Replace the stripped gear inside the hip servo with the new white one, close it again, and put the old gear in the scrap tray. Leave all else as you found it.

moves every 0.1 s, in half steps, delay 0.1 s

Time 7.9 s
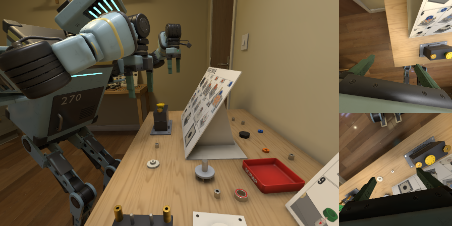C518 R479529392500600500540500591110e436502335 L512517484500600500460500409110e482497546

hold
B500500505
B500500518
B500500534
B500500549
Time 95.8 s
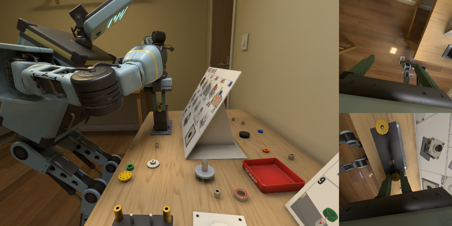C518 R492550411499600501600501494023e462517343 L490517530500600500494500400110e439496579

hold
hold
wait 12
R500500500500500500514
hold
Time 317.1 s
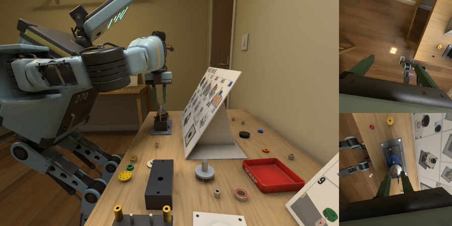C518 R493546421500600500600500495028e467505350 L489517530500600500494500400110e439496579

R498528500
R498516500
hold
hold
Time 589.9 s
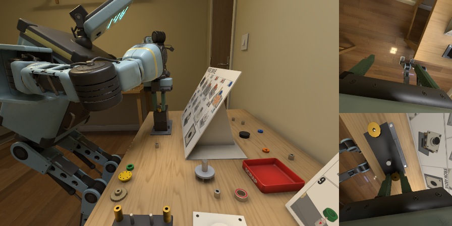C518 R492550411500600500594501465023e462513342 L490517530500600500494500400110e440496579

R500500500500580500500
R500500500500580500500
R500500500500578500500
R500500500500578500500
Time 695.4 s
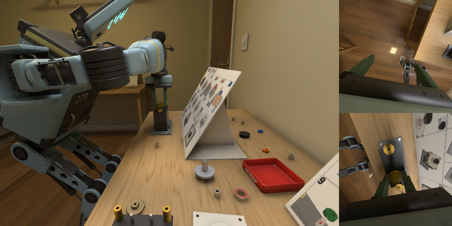C518 R493548421500600500600500494034e466503350 L490517530500600500494500400110e440496578

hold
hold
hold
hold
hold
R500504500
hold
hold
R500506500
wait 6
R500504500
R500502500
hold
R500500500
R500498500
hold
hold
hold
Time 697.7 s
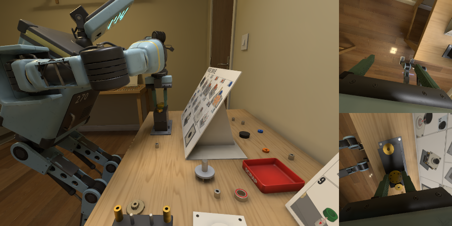C518 R493549421500600500600500494034e466504349 L490517530500600500494500400110e440496578

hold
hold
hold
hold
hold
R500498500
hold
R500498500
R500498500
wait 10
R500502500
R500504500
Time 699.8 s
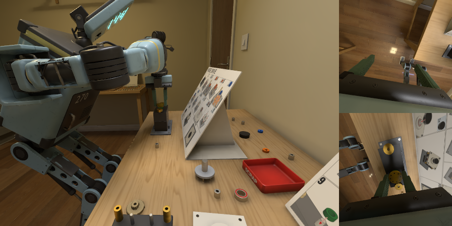C518 R493548421500600500600500494034e466503350 L490517530500600500494500400110e440496578

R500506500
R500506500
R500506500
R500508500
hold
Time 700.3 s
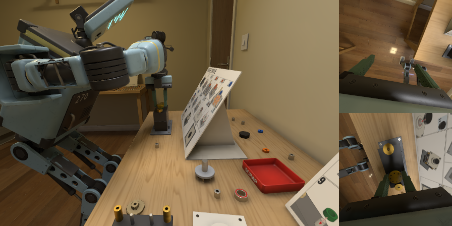C518 R493549421500600500600500494034e466504349 L489517530500600500494500400110e440496578

R500510500
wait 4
R498508500500500500516
R498506500
R498504500
R500496500
hold
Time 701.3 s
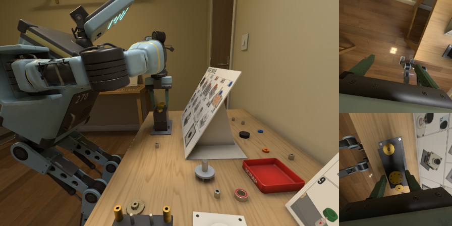C518 R493549421500600500600500494050e466504349 L490517530500600500494500400110e440496578

hold
hold
hold
hold
R500490500
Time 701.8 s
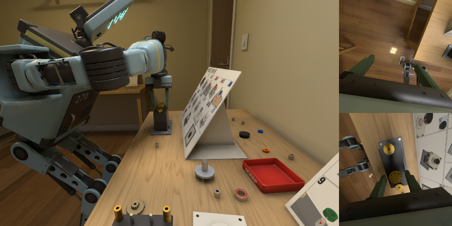C518 R493549421500600500600500494050e466504349 L490517530500600500494500400110e440496578

R500478500e500482502
R500470500e498476498
R499468496
R499470484
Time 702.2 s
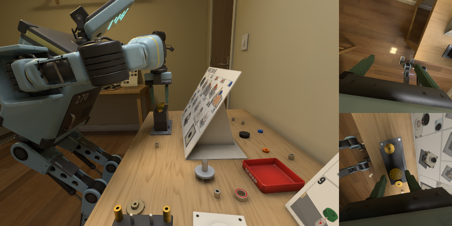C518 R493544421501600500600499494050e466501349 L490517530500600500494500400110e440497578

R496480468
R495488454
R493498442
R492502438
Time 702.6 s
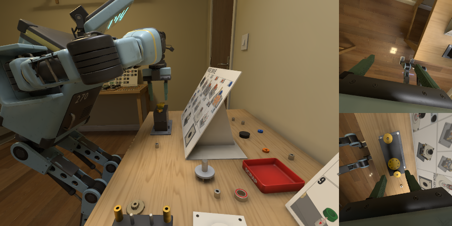C518 R492540412501600500600499494050e462499342 L490517530500600500494500400110e440496578

R494502436
R493500432
R492500428
R492500424
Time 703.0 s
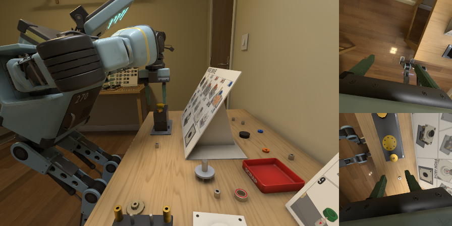C518 R490540399501600500600499494050e457500333 L490517530500600500494500400110e440496578

R493500420
R495502418
R494504416e446500451
R492504416
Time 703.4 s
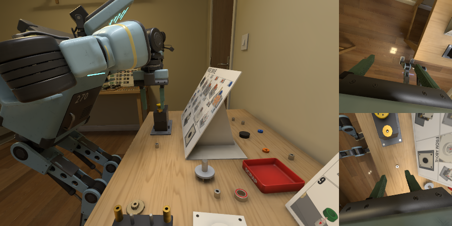C518 R489541381500600500600500494050e447502321 L490517530500600500494500400110e440496578

R492506416
R492510416
R492510414
R490510414
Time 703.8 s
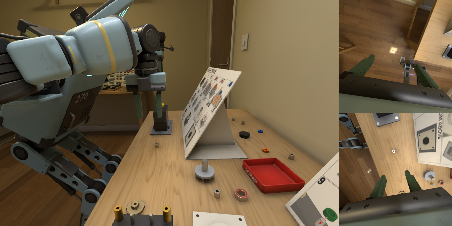C518 R488542363500600500600500494050e434503312 L490517530500600500494500400110e440496578

R490510416
R491510418
R491510418
R491510420
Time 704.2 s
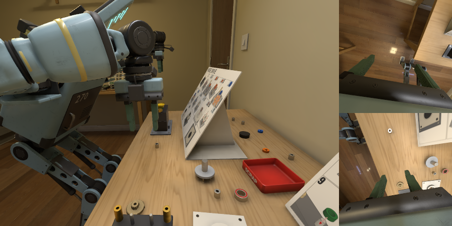C518 R486545344500600500600500494050e423505305 L490517530500600500494500400110e440496578

R491510422
R490512425
R490512427
R494518434
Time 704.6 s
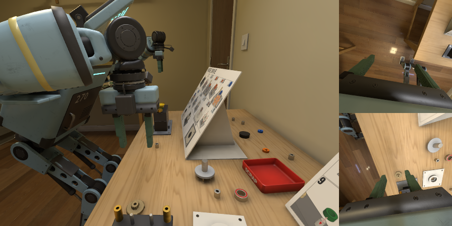C518 R484547328500600500600500494050e413506302 L490517530500600500494500400110e440496578

R495528444
R496542458
R495548472
R497550486
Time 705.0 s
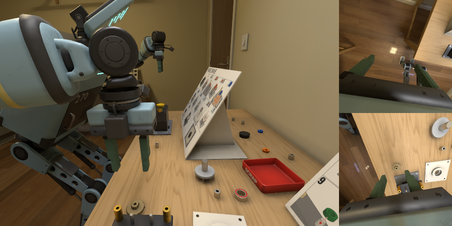C518 R483555316500600500600500494050e407508300 L490517530500600500494500400110e440496578

R501546494
R502542498
R500536500
R498530500
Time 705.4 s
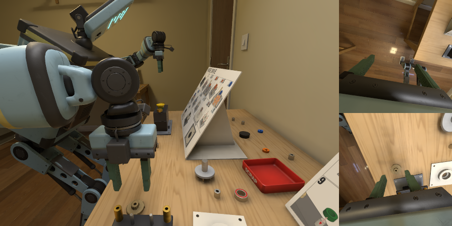C518 R483565315500600500600500494050e407510300 L490517530500600500494500400110e440496578

R498524500
R498514500
hold
R500500500
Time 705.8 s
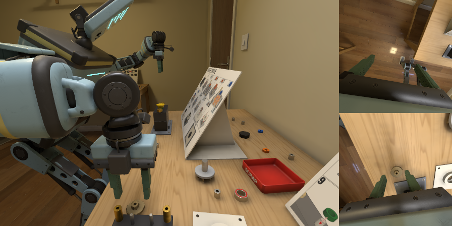C518 R482568315500600500600500494050e407510300 L490517530500600500494500400110e440496578

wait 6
R500500500500500500482
R502502500
R502504500
R502508498
R500510498
